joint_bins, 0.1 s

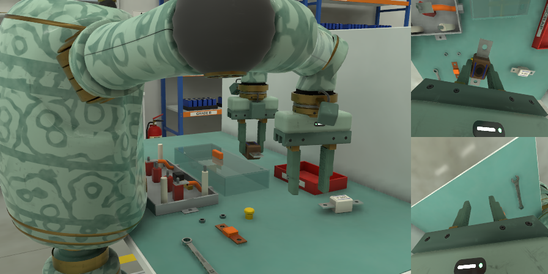R joints 125 70 -116 124 127 -100 -7, 405 -316 171, 0 0 -100, -100 0 0, 42. L joints 96 13 -86 106 126 -115 40, 408 -5 155, 0 0 -100, 100 -1 0, 33. Torso joints 284. Base. Camera 117 -886 392, 19 96 -22, 98 -20 0

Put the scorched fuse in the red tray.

125 118 128 122 127 134 140 125 127 131 129 125 127 128 123 54 128 128 128 128
